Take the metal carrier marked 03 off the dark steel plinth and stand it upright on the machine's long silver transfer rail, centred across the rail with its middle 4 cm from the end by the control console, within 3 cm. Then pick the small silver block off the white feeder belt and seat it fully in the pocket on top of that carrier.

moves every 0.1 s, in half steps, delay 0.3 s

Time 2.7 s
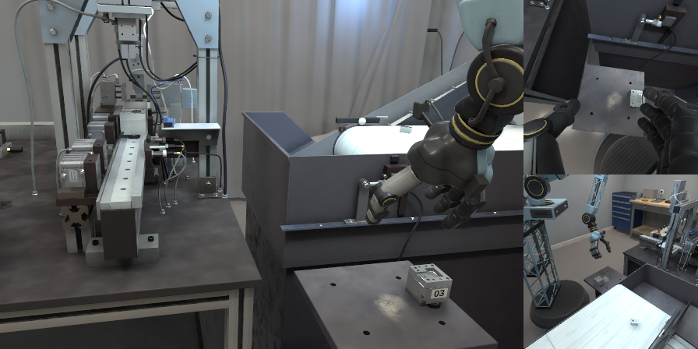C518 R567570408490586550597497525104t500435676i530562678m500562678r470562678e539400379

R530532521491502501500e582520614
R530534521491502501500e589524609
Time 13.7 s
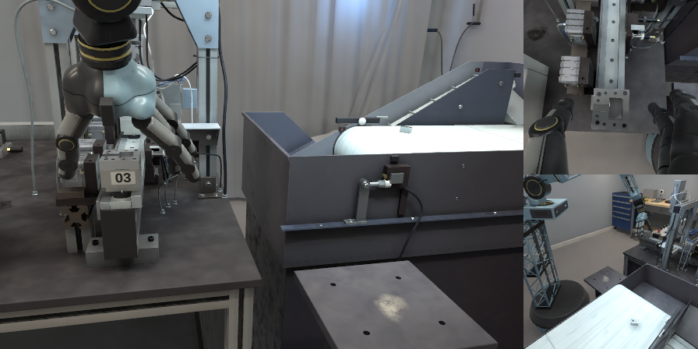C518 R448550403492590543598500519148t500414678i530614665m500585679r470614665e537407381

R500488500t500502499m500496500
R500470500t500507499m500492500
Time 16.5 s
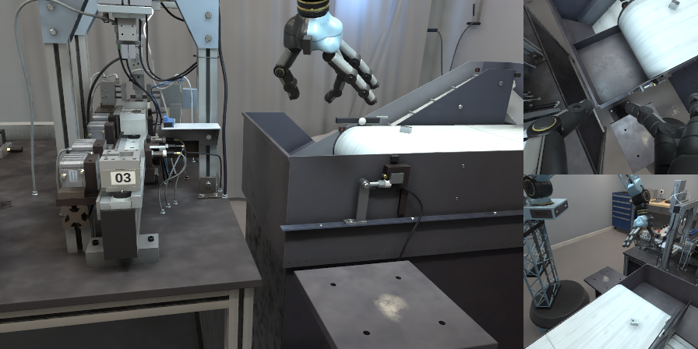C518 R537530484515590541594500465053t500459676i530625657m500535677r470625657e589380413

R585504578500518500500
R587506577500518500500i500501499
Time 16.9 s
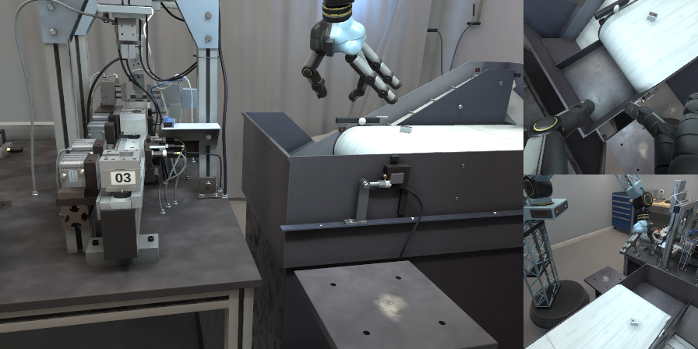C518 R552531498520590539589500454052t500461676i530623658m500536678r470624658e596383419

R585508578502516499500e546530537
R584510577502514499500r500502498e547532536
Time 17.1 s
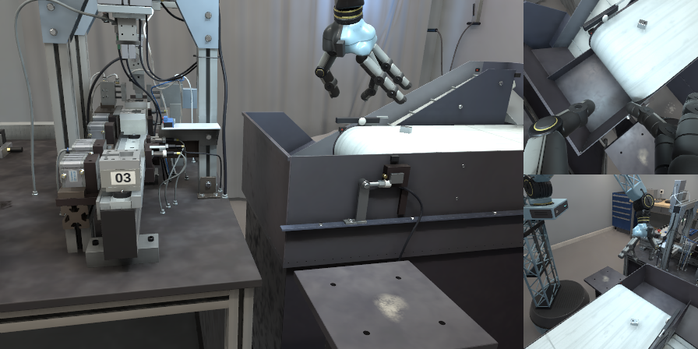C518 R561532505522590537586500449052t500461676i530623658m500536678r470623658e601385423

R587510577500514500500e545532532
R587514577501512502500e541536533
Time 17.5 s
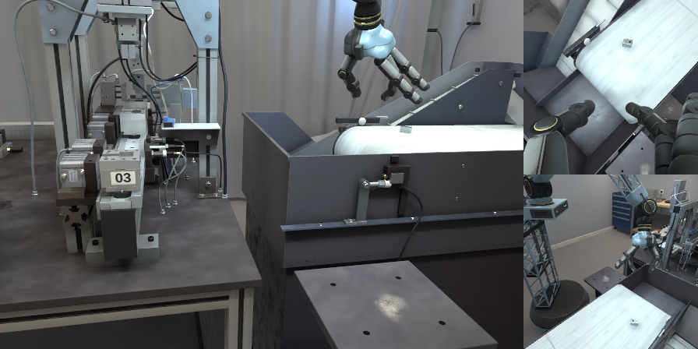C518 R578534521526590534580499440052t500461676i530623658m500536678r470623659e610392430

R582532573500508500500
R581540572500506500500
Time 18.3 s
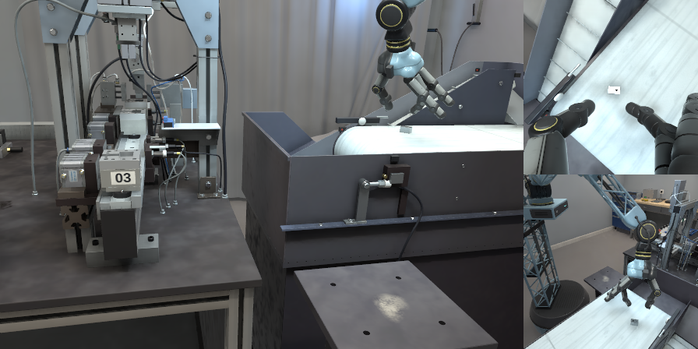C518 R608548549529590532574499433052t500461676i530623658m500536678r470623659e630416445

hold
R499500498
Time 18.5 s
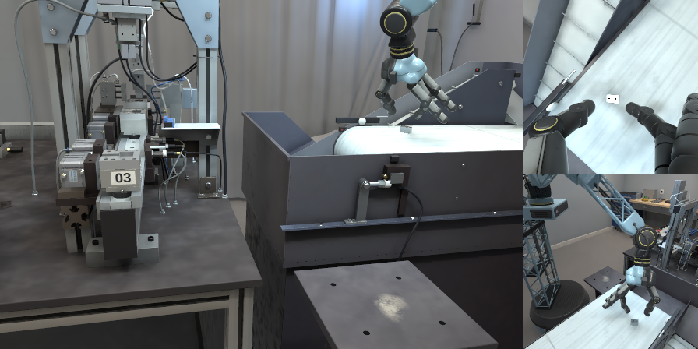C518 R611551551529590532574499433052t500461676i530623658m500536678r470623659e634420446

hold
R500502500t500502500m500499500r500502498
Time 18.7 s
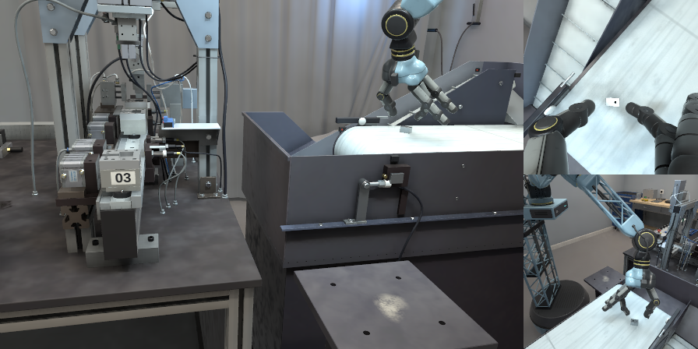C518 R611551551529590533574500433052t500461676i530623658m500536678r470623659e635420446

R506512501500502500500t500501500
R511524502t500506499i500499500m500492499r500500499
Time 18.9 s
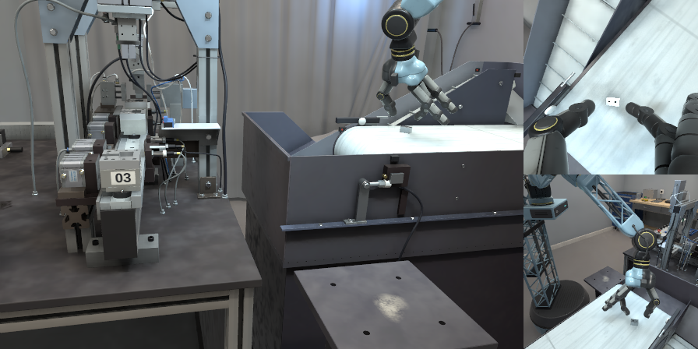C518 R611551551529590533574500433052t500461676i530623658m500536678r470623659e635420446

R512536504500504500500t500502500i500502498m500498500r500503497
R509536503t500505499i500501499m500494499r500503498
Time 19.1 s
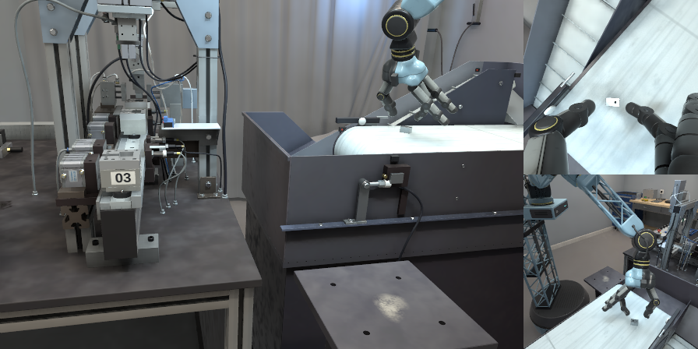C518 R612553551530590532574500432050t500462676i530623659m500535678r470622660e635421446

R506530501500502500500t500500501m500502501r500503497
R503522501i500505496r500504497
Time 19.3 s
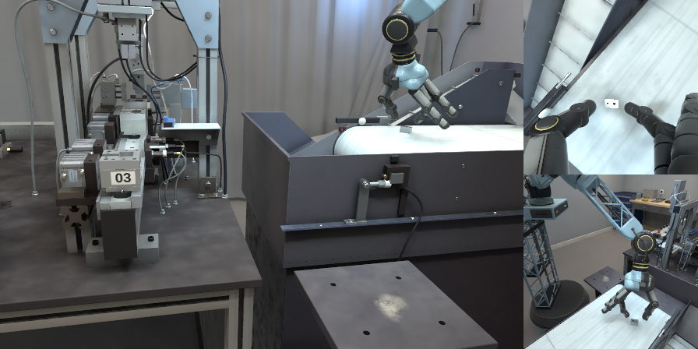C518 R613556552530590532573500432044t500464675i530620661m500532677r470620661e635423447

R500510500
R500504500t500499500i500503497m500501500
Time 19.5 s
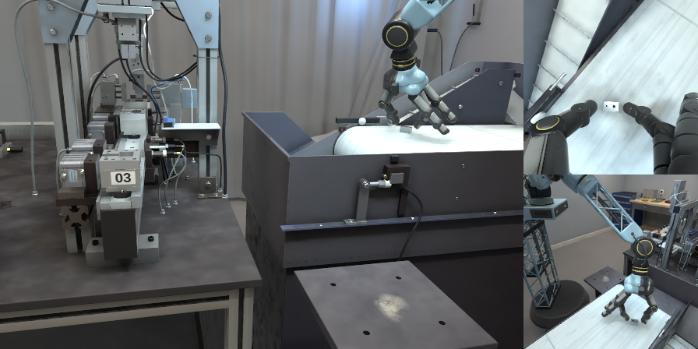C518 R614560552530590532573500431043t500465676i530621660m500532678r470622659e634426448

hold
hold
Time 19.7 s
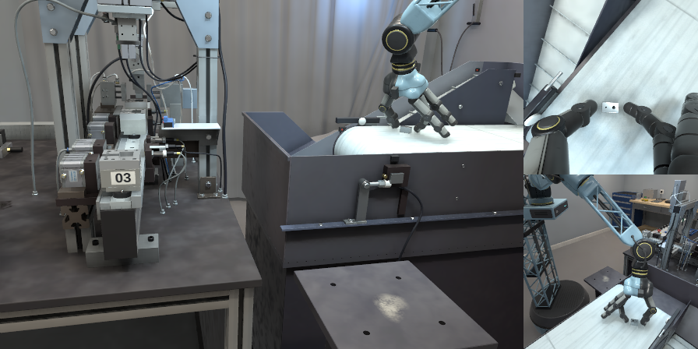C518 R613560552530590532573500431046t500464676i530624658m500533678r470625657e634427448

R500498500t500505500m500496500
Rt500508500m500493500
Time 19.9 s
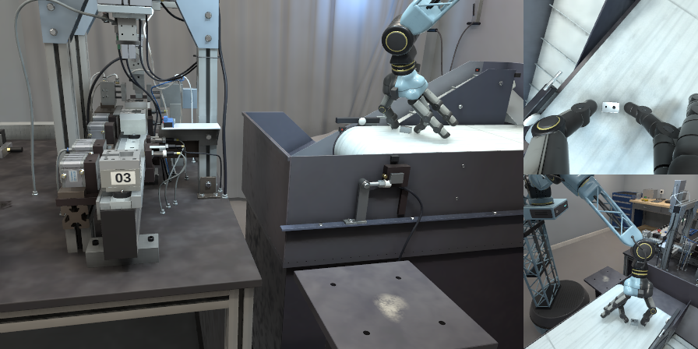C518 R614561552530590532573500431046t500464676i530624657m500533678r470624658e634427448

Rt500511500m500490500
Rt500504500m500497500
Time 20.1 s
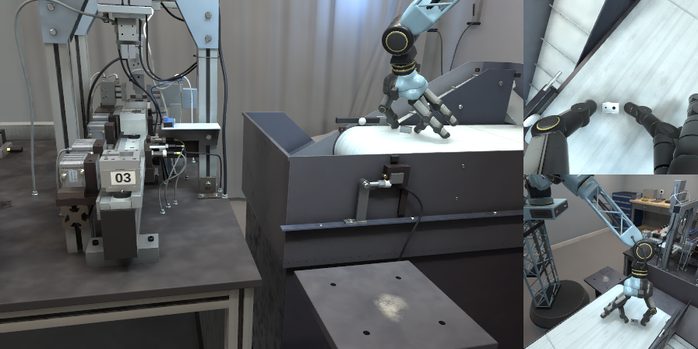C518 R614560552530590532573500431042t500466676i530625657m500531678r470624658e634427448

Rt500504499i500498502m500494499r500499500
Rt500502500i500501500m500499500r500501499
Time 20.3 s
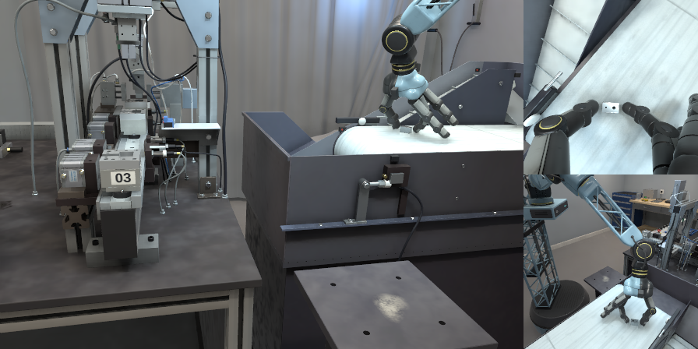C518 R614560552530590532573500431030t500472676i530625657m500526678r470624658e634427448

Rt500505500m500495500
Rt500503499i500499500m500497499r500503497
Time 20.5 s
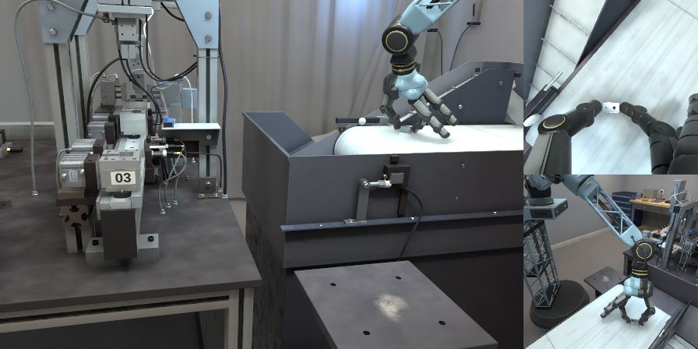C518 R614560552530590532573500431029t500473676i530624657m500525678r470623659e634427448

Rt500505498i500496503m500492497r500499500
Rt500507497i500493506m500488496r500495504
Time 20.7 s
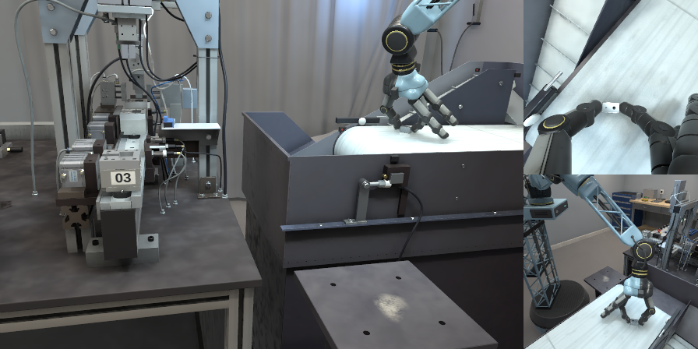C518 R614560552530590532573500431027t500474676i530625657m500525678r470622660e634427448

Ri500493505r500493505
Rt500507498i500494504r500494504
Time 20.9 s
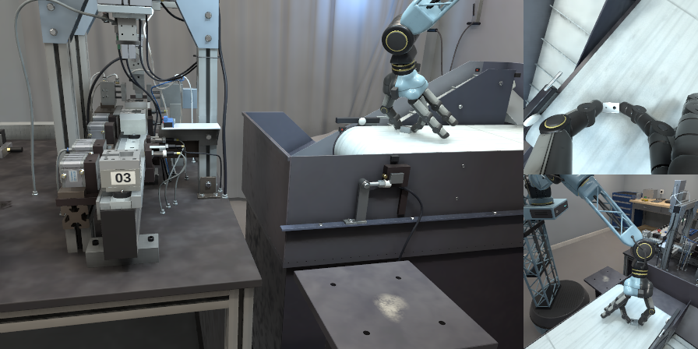C518 R614560552530590532573500431026t500474676i530620661m500524678r470620661e634427448

Ri500496503m500488496r500497502
R499488498i500499500r500500499
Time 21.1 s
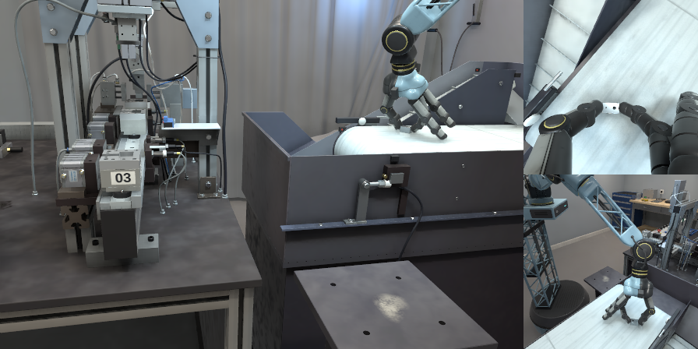C518 R614560552530590532573500431025t500475675i530614666m500523678r470613667e634427448

R499472498
R497450495i500500499r500502499
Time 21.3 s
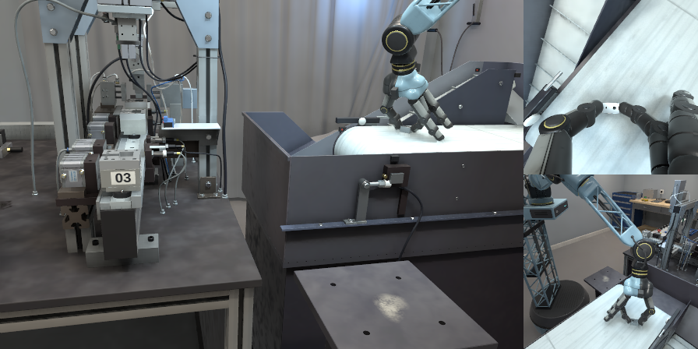C518 R614560552530590532573500431025t500475675i530607671m500523678r470607671e634427448

R492432488i500494503e510450486
R477426472500496500500i500492505e508434480
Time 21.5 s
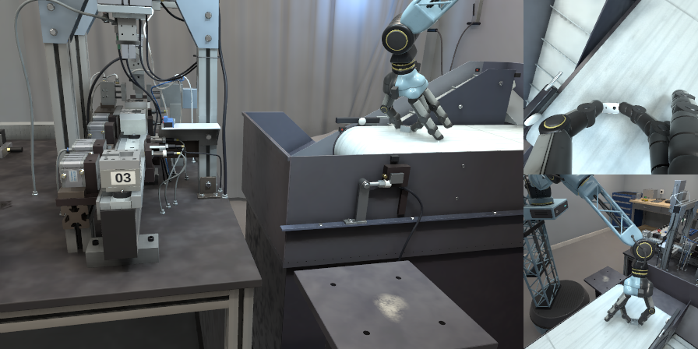C518 R613558552530590532573500431025t500475676i530607670m500523678r470604673e634425448

R459426453500488500500i500492505
R442438433500480500500
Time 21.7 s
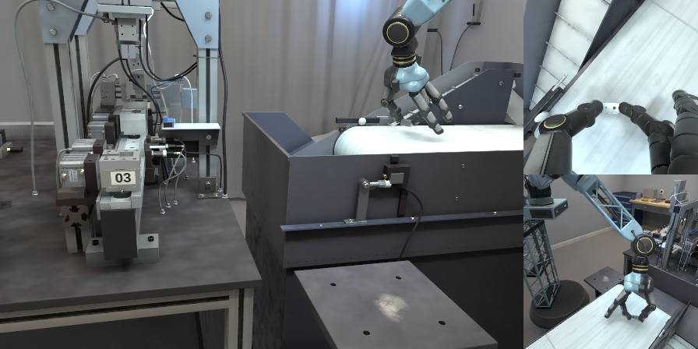C518 R613552551530590532573500431025t500475676i530606670m500523678r470606672e635420446

R430456419497474499500
R427470414497472499500e487430466
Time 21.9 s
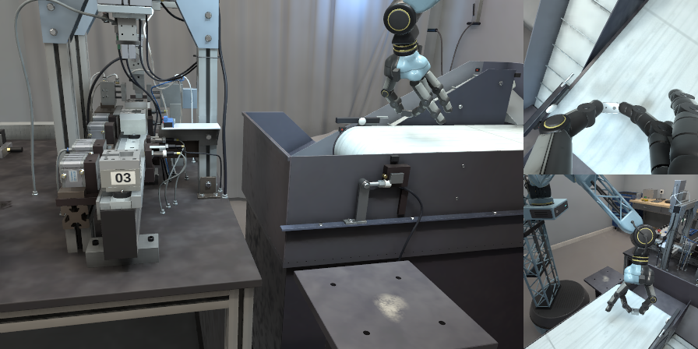C518 R608542545528590534576501435025t500475676i530600675m500523678r470607671e635412444

R428476413497468499500e487434466
R428476413500466500500e487438466
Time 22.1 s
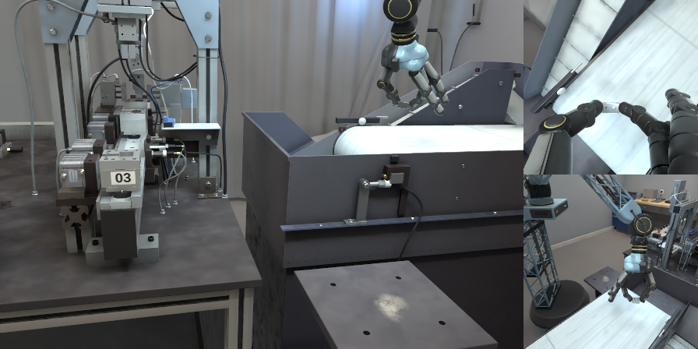C518 R600538537525590536582500443025t500475676i530599675m500523678r470607671e634403440

R426476412500462500500
R427478414498462501500
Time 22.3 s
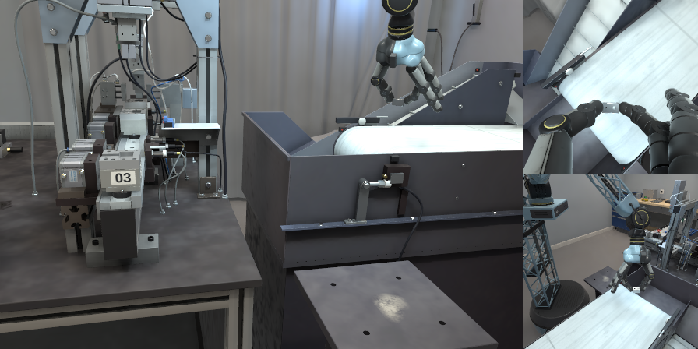C518 R593536528521590539588500453025t500475676i530598675m500523678r470607671e632396436

R431480416498460501500
R432480418498460501500e493458471
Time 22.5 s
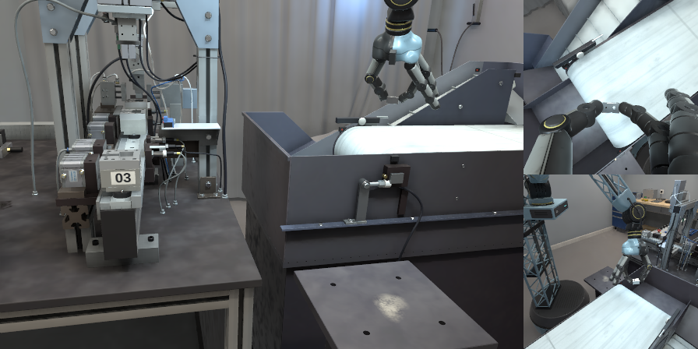C518 R587534521517589541593500462025t500475676i530598675m500523678r470607671e630390432

R433482420497460499500e495464474
R436484425497460499500e495468474
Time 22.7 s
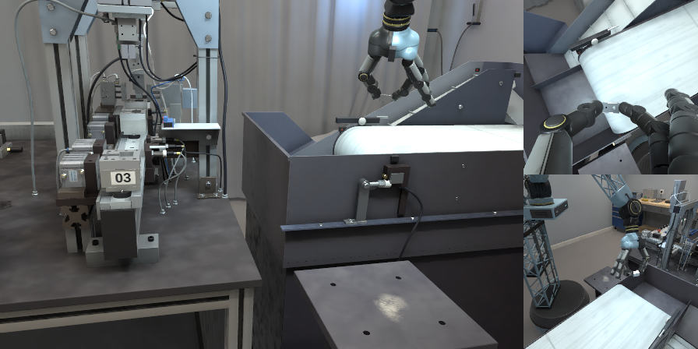C518 R578532511509590544598500479025t500475676i530598675m500523678r470607671e629384429

R437488426498460501500e494472476
R446490435498464501500e494476480
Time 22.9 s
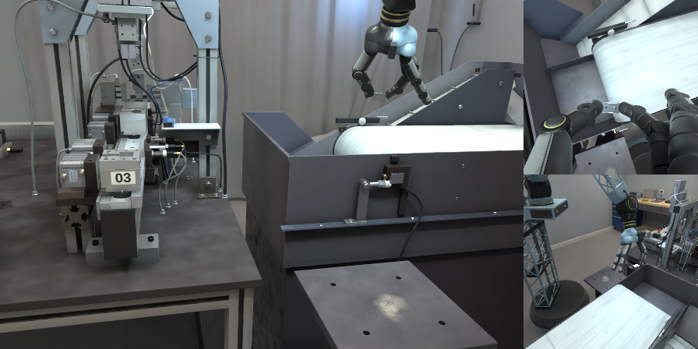C518 R572530502504590544600500493025t500475676i530598675m500523678r470607671e628380426

R459492448500472500500e492482484
R466496460500478500500e470476477
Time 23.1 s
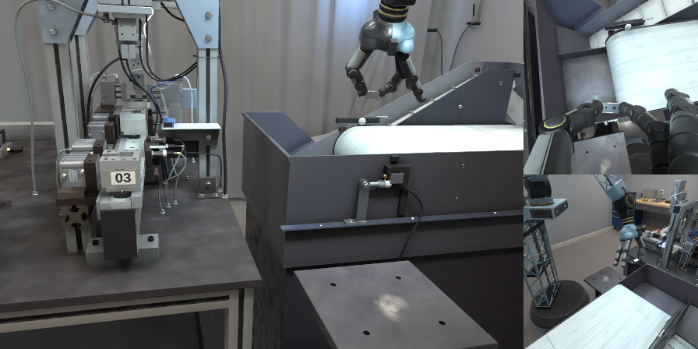C518 R567529497499590544600500504025t500475676i530598675m500523678r470607671e627377423

R466496463498478501500e440470460
R464494459498478501500e417460447
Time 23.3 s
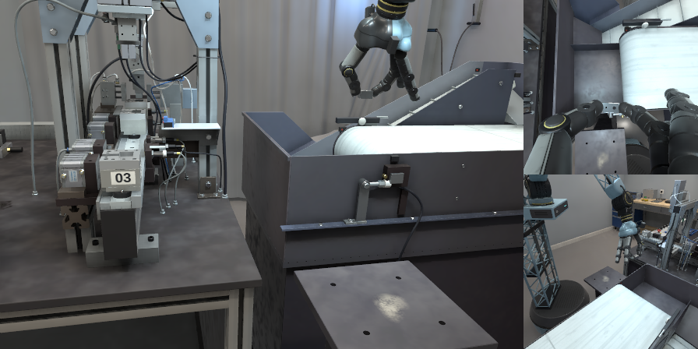C518 R562528491494590544599499514025t500475676i530598675m500523678r470607671e626375421

R461492456500476500500e418464444
R462494453500472500500e439474454
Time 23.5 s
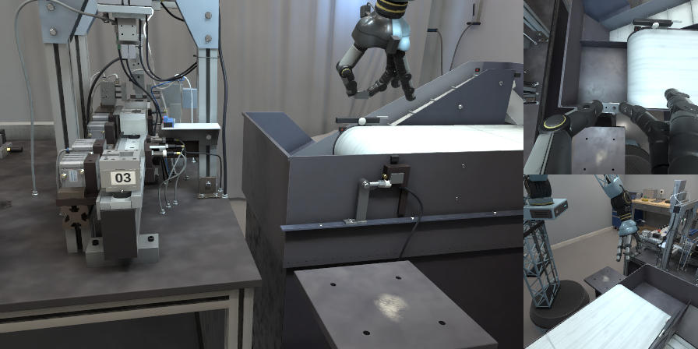C518 R559528487491590543598500522025t500475676i530598675m500523678r470607671e620372418

R455494446500468500500
R449496438499464498500
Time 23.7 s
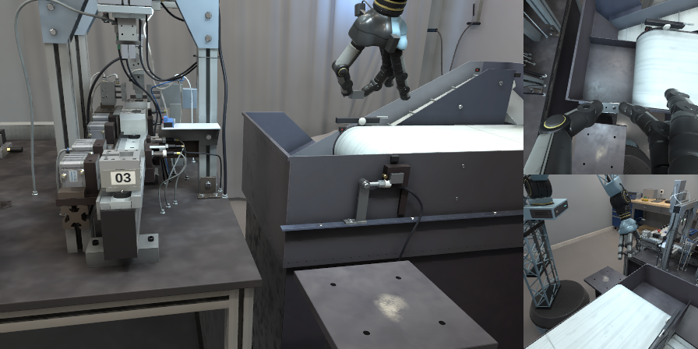C518 R555527483487590542595500530025t500475676i530598675m500523678r470607671e612368412

R442496433500462500500e479486478
R439498430500460500500e472488475
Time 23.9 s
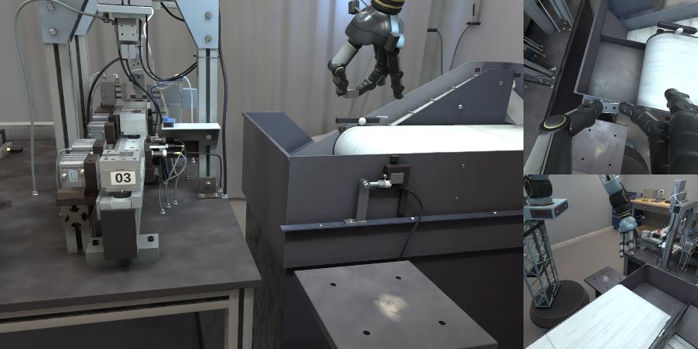C518 R549526476481590540590500543025t500475676i530598675m500523678r470607671e608366408

R441500431498460501500e473490477
R441498431498460501500e475492480
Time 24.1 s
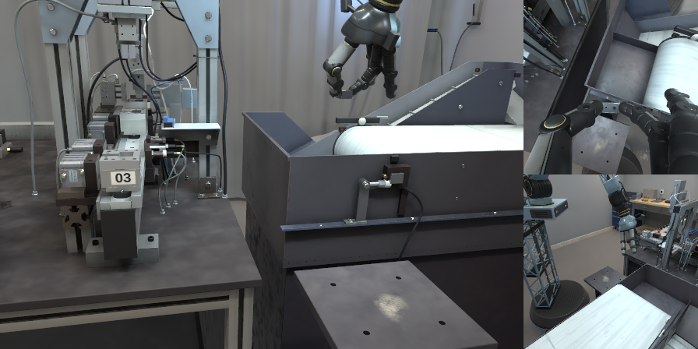C518 R544526471477590538585500553025t500475676i530598675m500523678r470607671e606364406

R439500430500460500500e482496488
R438500431500460500500e486500493
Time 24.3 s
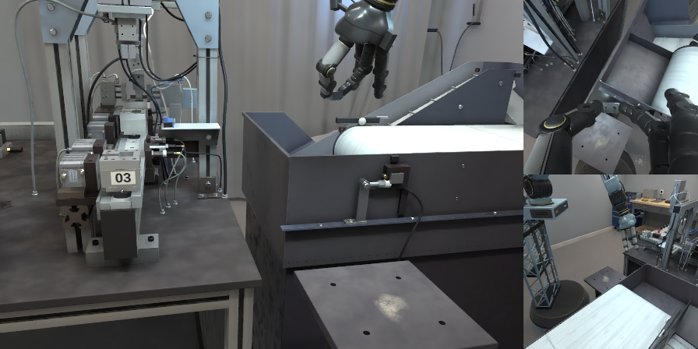C518 R538526463472590534577500564025t500475676i530598675m500523678r470607671e603363403

R436502432500460500500e486504497
R433502431498460501500e486506500
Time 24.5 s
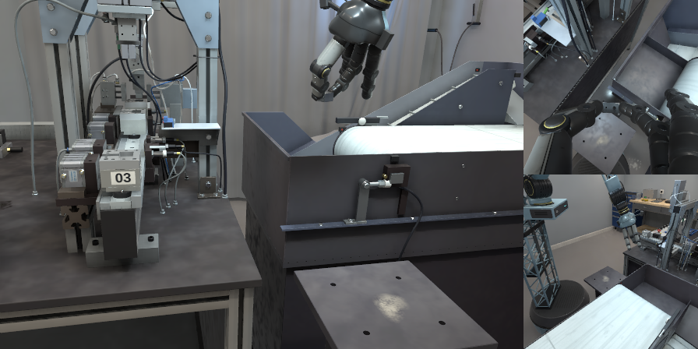C518 R532526456468590530567500574025t500475676i530598675m500523678r470607671e601363402

R429502429498460501500
R425502430498460501500
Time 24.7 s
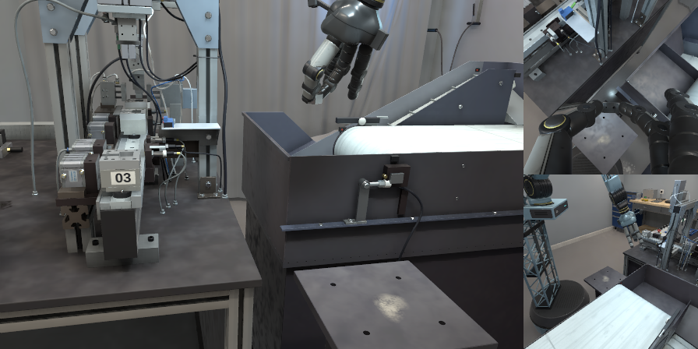C518 R525526449464590525556499583025t500475676i530598675m500523678r470607671e599363401

R421500430500460500500
R416502431500460500500
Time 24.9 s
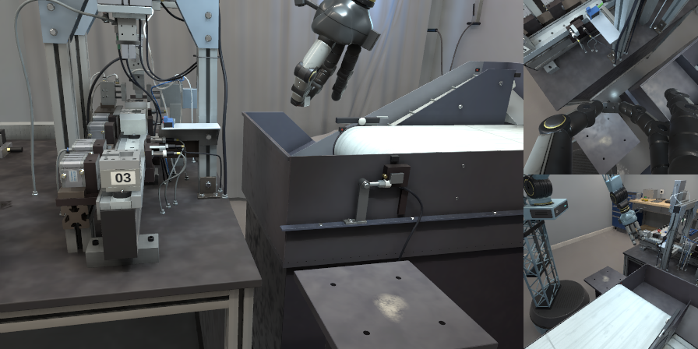C518 R518526442461590519543500590025t500475676i530598675m500523678r470607671e597364401

R410502432498460501500
R405504436498462501500
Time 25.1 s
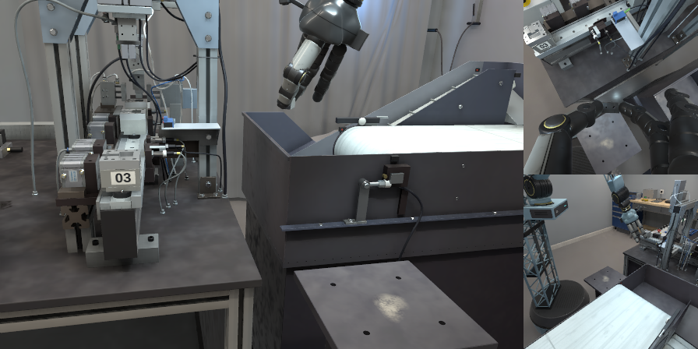C518 R510526434459590513530500595025t500475676i530598675m500523678r470607671e593365400

R401504443498464501500
R398504447500466500500
